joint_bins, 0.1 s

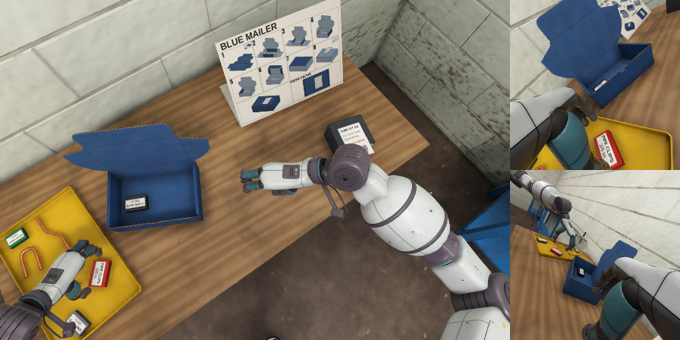R joints 34 58 -7 118 94 -58 -36, 606 -273 173, 18 30 -94, 47 81 35, 59, tips 21 18 153, 30 98 154, 6 98 154. L joints 56 65 -45 124 52 -59 25, 612 251 82, 1 0 -100, -89 47 0, 79, tips 21 -8 153, 30 -108 154, 5 -108 154. Torso joints 467. Base. Camera 406 -161 978, 30 -13 -94, -41 -91 0

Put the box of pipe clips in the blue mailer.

128 128 128 128 128 128 128 127 128 128 128 128 128 128 128 128 128 127 128 128 128 128 129 128 187 128 128 128 128 128 128 128 128 128 128 128 128 128
